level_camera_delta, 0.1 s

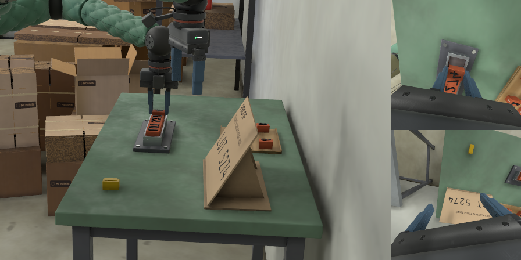R -6 347 1367, 0 100 0, -39 0 92, 110. L -88 561 1861, 0 100 0, 100 0 -3, 36. Camera 625, 1 32 95, 100 -4 0

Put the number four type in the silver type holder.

R500500500500500500500 L499507499500500500490
